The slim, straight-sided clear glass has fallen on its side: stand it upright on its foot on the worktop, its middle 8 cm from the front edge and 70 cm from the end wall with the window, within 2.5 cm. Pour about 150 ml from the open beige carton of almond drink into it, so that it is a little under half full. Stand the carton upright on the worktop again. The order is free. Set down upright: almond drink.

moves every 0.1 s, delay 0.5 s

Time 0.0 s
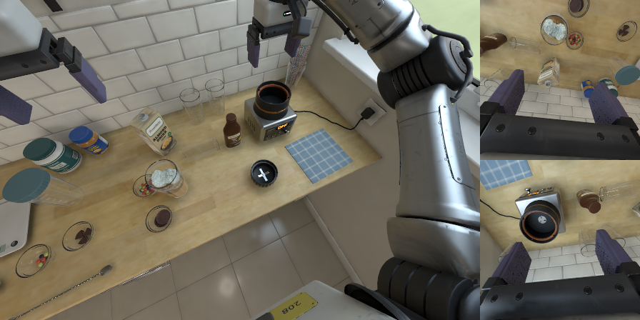C563 R523558351502600500409502458094e589547320 L438542295500600501409500459094e393534236

hold
R499500500500501500500
R498499499500502500500e499495499
R495499499500504500500
R492500498500507500500e496492499
R487503497499510500500e495490499
R484504496499513501500e493489499
R483506496500514501500e492489499
R482506496500515500500e491488499
R481507496499515500500e489487499
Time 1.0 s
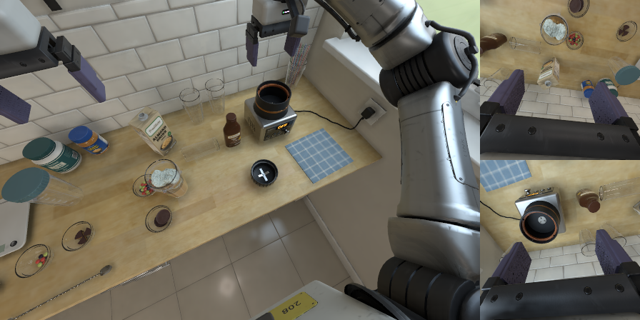C563 R521557351502600500407502463094e588545319 L438542295500600501409500459094e393533236

R481508496499514501500e489488498
R482511496499514500500
R481512496500515500500
R479513496500515500500
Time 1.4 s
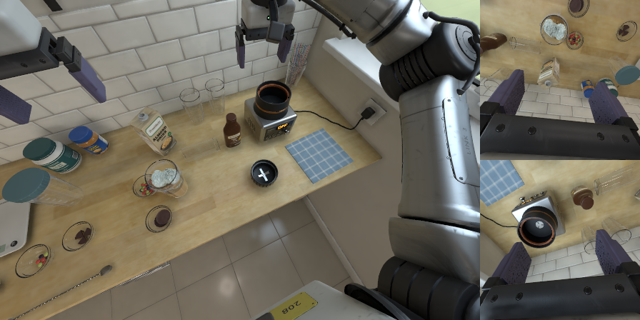C563 R514559349502600499402501482094e584540319 L438542295500600501409500459094e393533236

R479514495500514500500
R479515495500514500500e486500501
R479515495500515500500
R480515495501515500500
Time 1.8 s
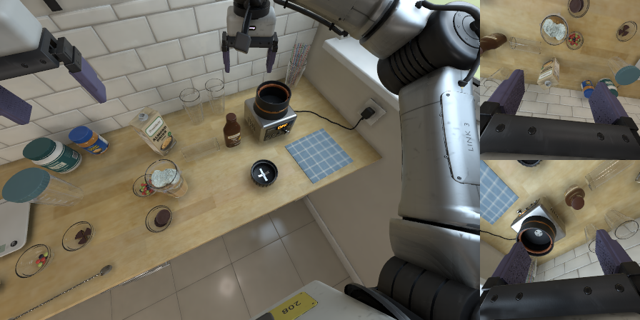C563 R506563348501600497400501504094e579537319 L438542295500600501409500459094e393533236

R481517495501514500500
R481518495500514500500
R480518495500515499500
R480519495501515499500
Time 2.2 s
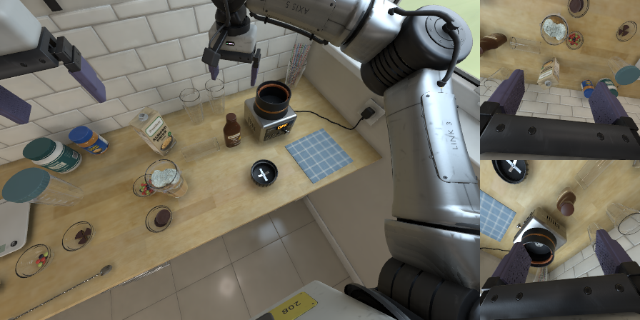C563 R497570346501600497404502526094e572538319 L438542295500600501409500459094e393533236

R480522495502514499500
R480527494502514499500
R480531494502514499500
R480535495501514498500
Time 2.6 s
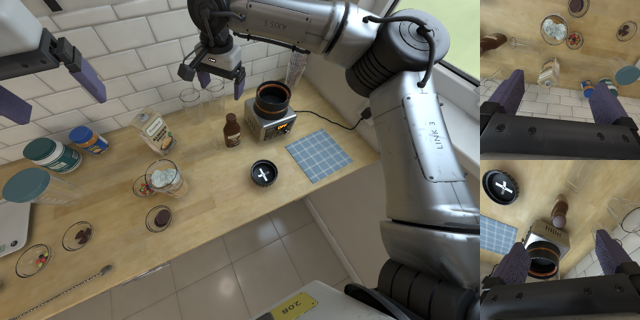C563 R488577343501600497412502547094e565541320 L438542295500600501409500459094e393534236

R479537494501514498500
R478537494502513498500
R479537495502513498500
R480537495502512498500
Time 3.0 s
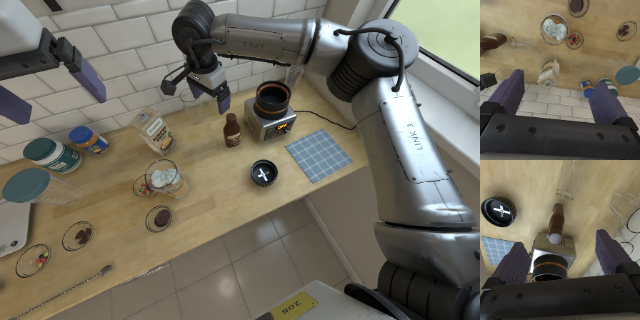C563 R479588341502600500424502566094e557545320 L438542295500600501409500459094e393534236

R481537494502512498500
R484533495502510499500
R487528496501508499500
R491520497501506499500
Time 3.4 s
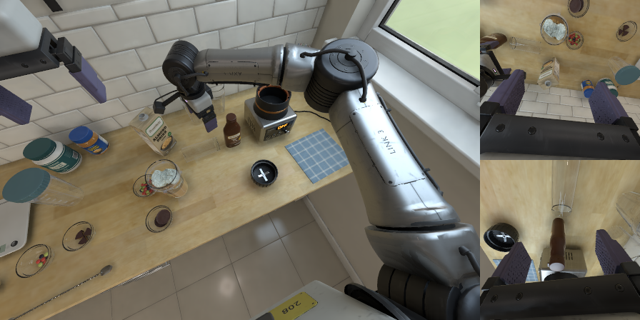C563 R471602339505600500438503578094e549550320 L438542295500600501409500459094e393534236

R494512497501504500500
R498506498
hold
R500500500
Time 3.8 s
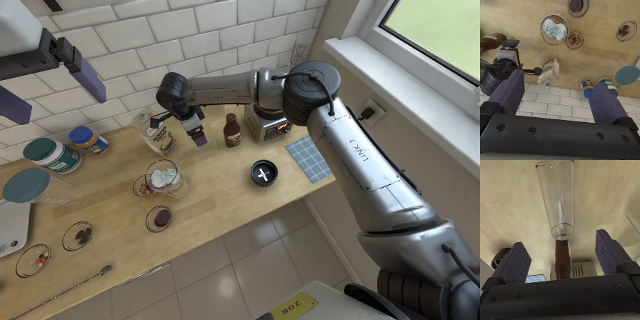C563 R462619336509600502454502589094e536561317 L438542295500600501409500459094e393534236

hold
hold
R500502500
R500505501
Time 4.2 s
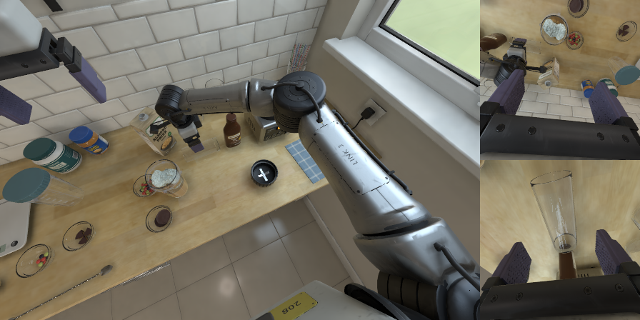C563 R460624335509600502459502591094e535562317 L438542295500600501409500459094e393534236

R499510501
R499516500
R499522499
R500526500
R500528501
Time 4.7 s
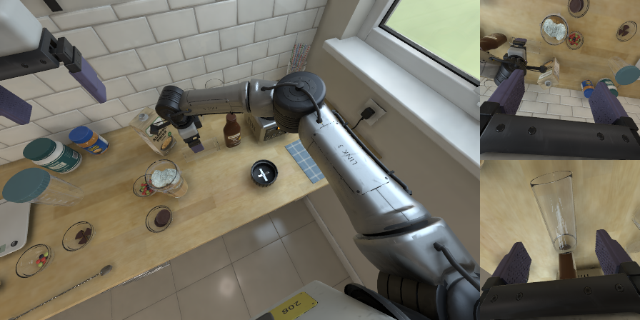C563 R460625335509600502458502591094e534563317 L438542295500600501409500459094e393534236

R499528501
R499526500
R500523500
R501518500
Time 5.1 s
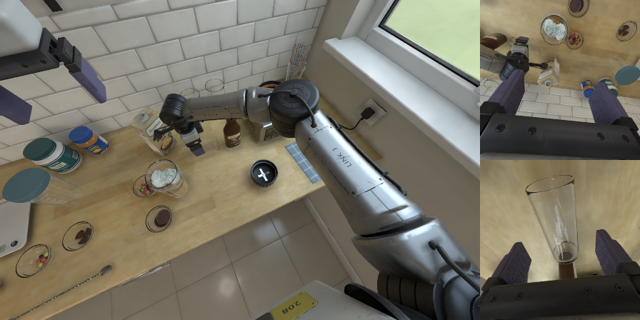C563 R460634335509600502458502591094e533568316 L438542295500600501409500459094e393534236

R501511500
R501506500
hold
hold
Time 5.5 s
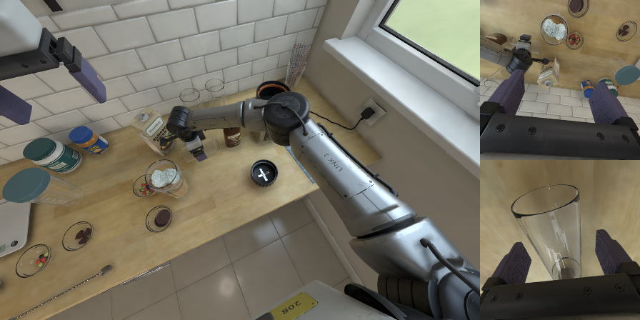C563 R460645335509600502458502591094e531575315 L438542295500600501409500459094e393534236

R500500500500500500493
hold
hold
hold
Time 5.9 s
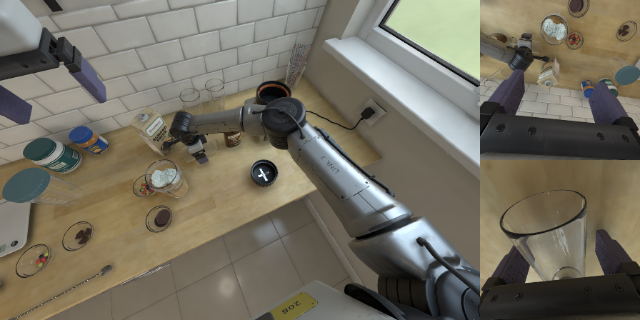C563 R460649335509600502458502591094e531577314 L438542295500600501409500459094e393534236

R500500500500500500493
hold
R500500500500500500493
hold
R500500500500500499493
hold
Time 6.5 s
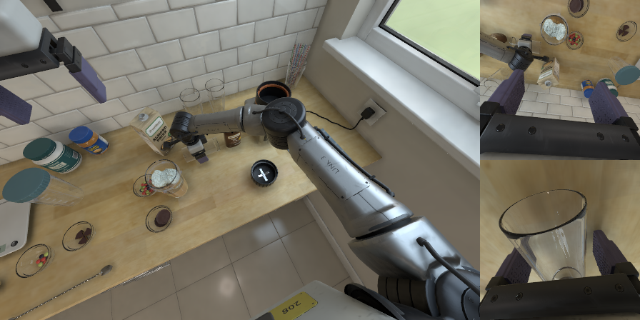C563 R460649335509600502458502591083e531577314 L438542295500600501409500459094e393534236

R500500500500500500493
hold
R500500501500500500493
hold
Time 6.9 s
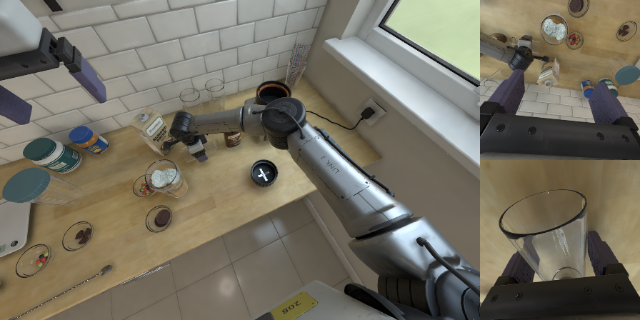C563 R460649335509600502458502591074e531577314 L438542295500600501409500459094e393534236

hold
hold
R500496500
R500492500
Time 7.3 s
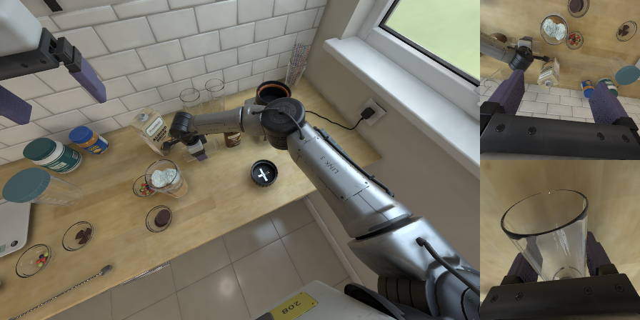C563 R460649335510599502458502591063e531577314 L438542295500600501409500459094e393534236

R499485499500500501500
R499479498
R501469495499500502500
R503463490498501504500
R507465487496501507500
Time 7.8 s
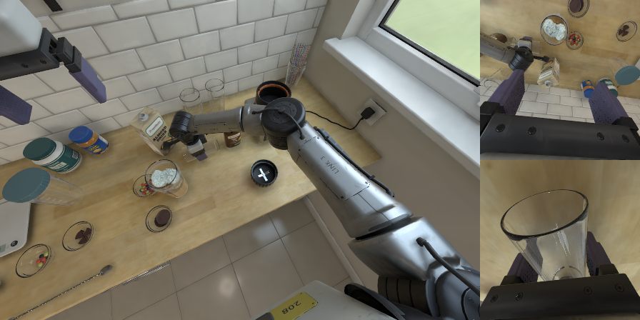C563 R460647335510600502458502591063e531576315 L438542295500600501409500459094e393534236

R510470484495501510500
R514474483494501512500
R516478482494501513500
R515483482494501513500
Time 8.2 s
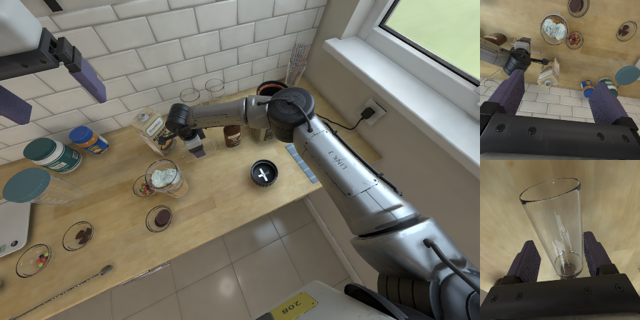C563 R460635333506600501459501591063e536569317 L438542295500600501409500459094e393534236

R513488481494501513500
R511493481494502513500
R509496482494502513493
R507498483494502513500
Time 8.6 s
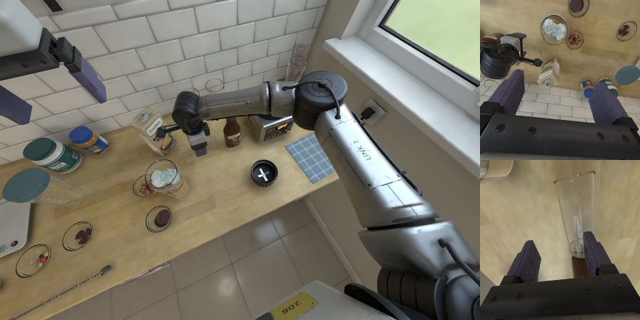C563 R466623326489599494460501592063e552564322 L438542295500600501409500459094e393534236

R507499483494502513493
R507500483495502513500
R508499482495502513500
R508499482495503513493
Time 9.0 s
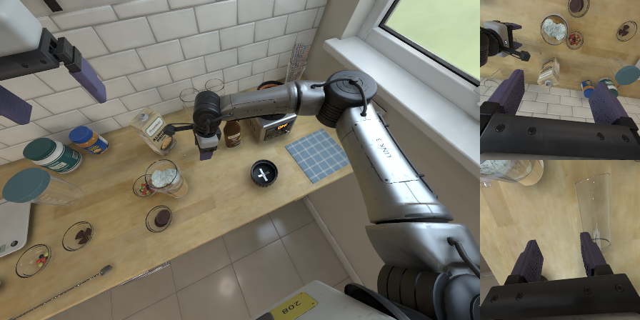C563 R471619318469594486462501592056e566567323 L438542295500600501409500459094e393534236

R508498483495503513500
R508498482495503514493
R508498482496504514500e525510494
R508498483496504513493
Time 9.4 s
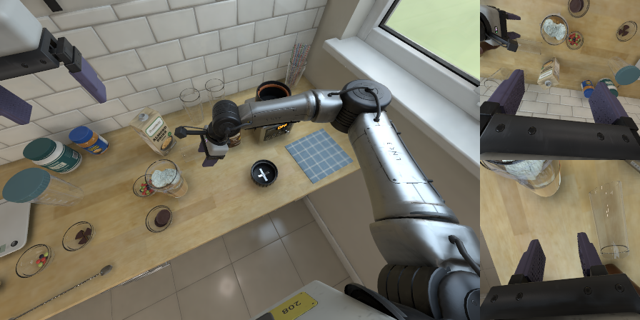C563 R474619310451585480465501593049e578573323 L438542295500600501409500459094e393534236

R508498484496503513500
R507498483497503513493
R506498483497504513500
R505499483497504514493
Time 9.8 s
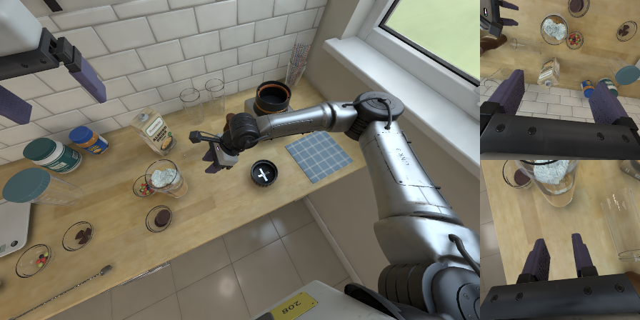C563 R478618303434572478469501595035e590578320 L438543295500600501409500459094e393534236

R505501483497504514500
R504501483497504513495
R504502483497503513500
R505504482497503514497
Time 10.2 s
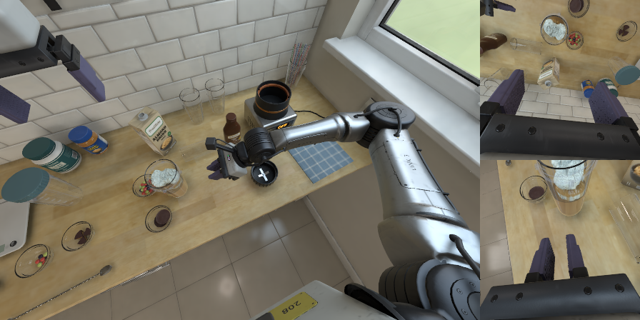C563 R481616295420556479475500597021e598584317 L438542295500600501409500459094e393533236

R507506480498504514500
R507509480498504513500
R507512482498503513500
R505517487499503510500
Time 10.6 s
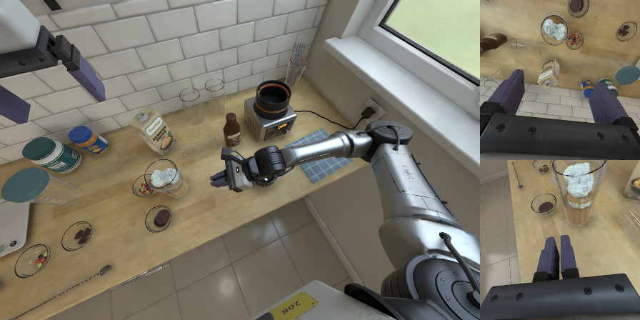C563 R483617288409538481480500598007e605597310 L438542295500600501409500459094e393533236

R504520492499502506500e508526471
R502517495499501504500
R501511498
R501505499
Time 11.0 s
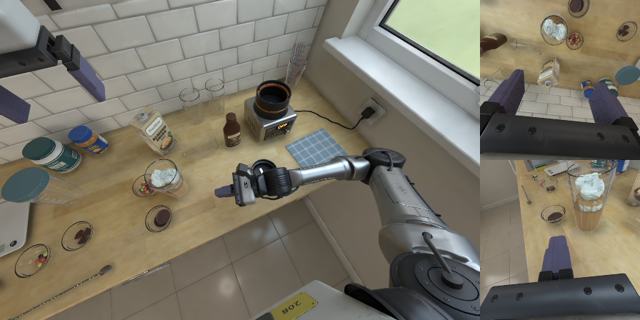C563 R487620280403518485485500599000e612614297 L438542295500600501409500459094e393533236

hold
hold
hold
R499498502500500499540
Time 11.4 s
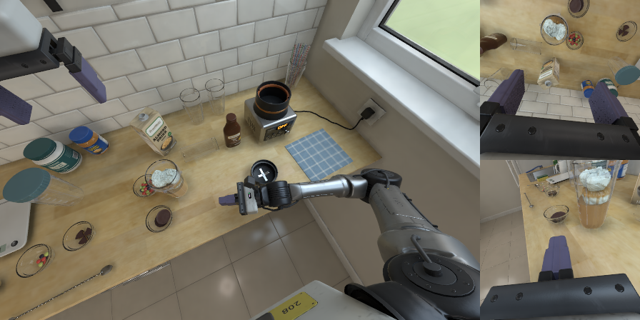C563 R488628277402512487487500599000e614623289 L438543295500600501409500459094e393534236

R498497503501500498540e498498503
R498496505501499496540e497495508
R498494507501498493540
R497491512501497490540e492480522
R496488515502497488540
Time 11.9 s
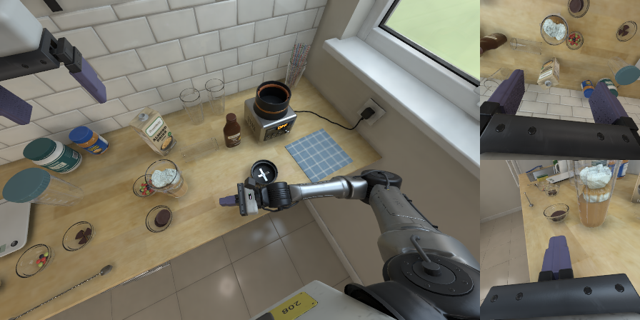C563 R488628277402512487487500599000e614623289 L438543295500600501409500459094e393534236

R495488518502496486540
R495489520502496485540
R495490521503496485540
R494492519503496485540e482467525
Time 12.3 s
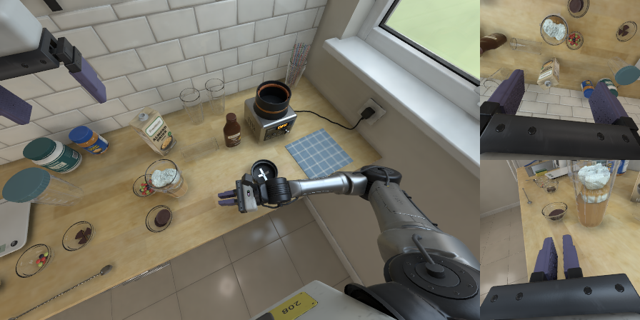C563 R487626280403520485485500599021e612617295 L438542295500600501409500459094e393533236

R493494519503496485532
R492496519503496485500
R493497517503496485500
R493498516504496485500
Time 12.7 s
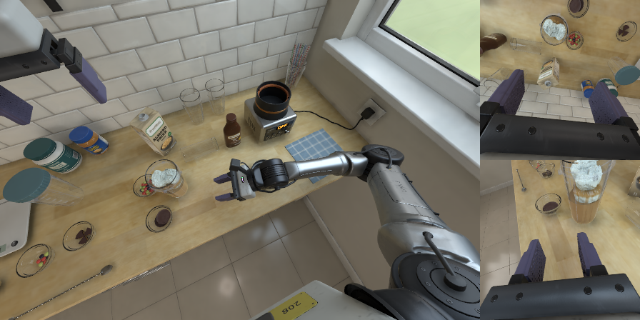C563 R485621288410540481480500598057e606604307 L438543296500600501409500459094e393534236

R493498518505496485500
R493498519505496485500
R493498519504496485500
R493499518505496485500
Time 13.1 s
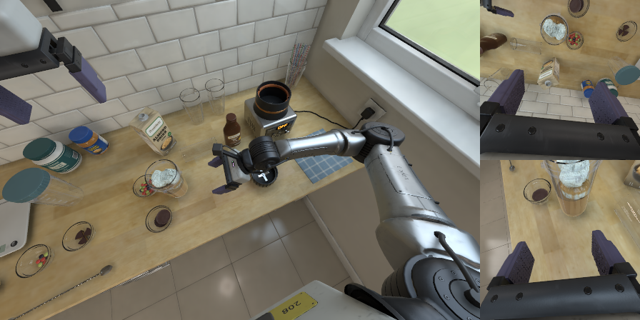C563 R482618296423560478474501596093e597593315 L438542295500600501409500459094e393533236

R492499518505497485500
R491499519505497485500
R492499520506497485500
R492499520506498486500
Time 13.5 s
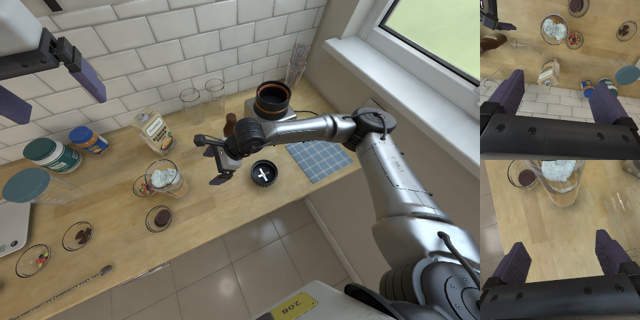C563 R479618304440577479468501595094e586585320 L438542295500600501409500459094e393534236

R491501520506498486500e470481502
R490502520506498485500
R490503522506498485500
R489506524506498486500
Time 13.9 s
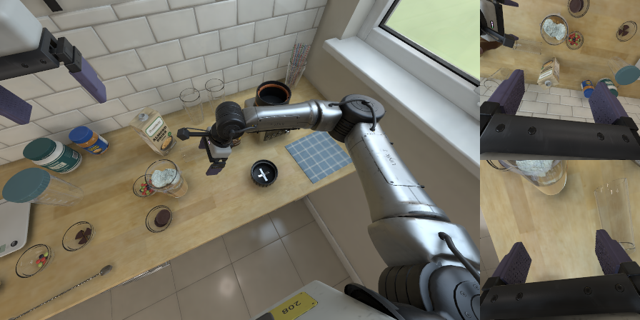C563 R475617312460590482463502593094e573578323 L438542295500600501409500459094e393534236

R488509527507498486500
R488514527507499486500
R489521524506499488500
R491528520505499491500
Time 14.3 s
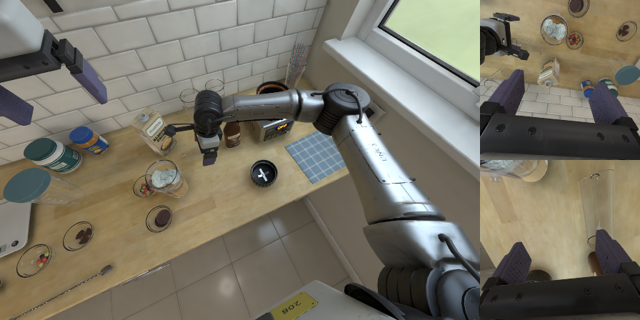C563 R471618321481598490460502592094e559571323 L438543295500600501409500459094e393534236

R495533513503500494500
R498535506
R499535502
R499533500
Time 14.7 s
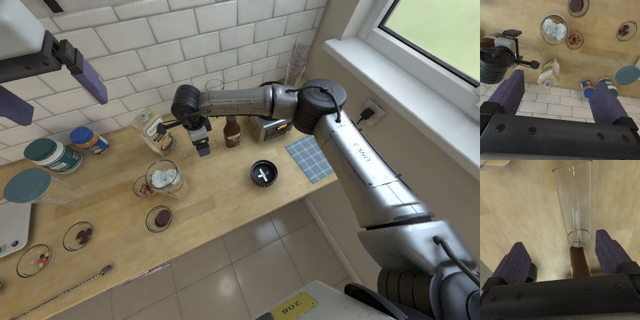C563 R465623332502600498459502591094e543570320 L438543295500600501409500459094e393534236

R499527500
R499521500
R499514500
R499509500
